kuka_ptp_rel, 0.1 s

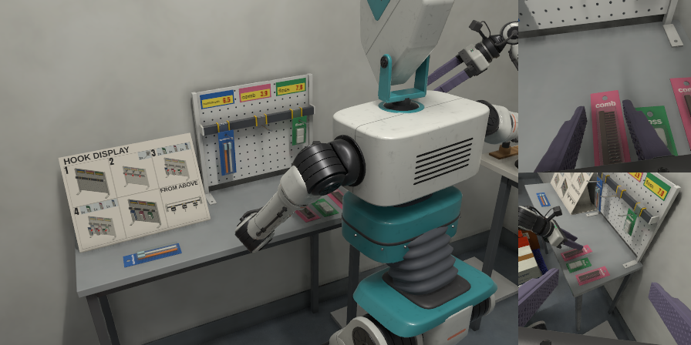R joints -37 70 95 125 -50 96 -15, 288 -336 397, 53 58 -63, 76 -65 3, 128. L joints 36 18 -68 124 0 -102 -113, 450 31 70, 70 -4 -71, -6 -100 0, 52. Torso joints 305. Base. Camera -649 733 804, 80 -40 -45, -47 -88 -6

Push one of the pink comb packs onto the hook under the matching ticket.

L: PTP_REL {A1 -0.44, A2 0.36, A3 -0.43, A4 -1.24, A5 -0.45, A6 1.73, A7 0.37}
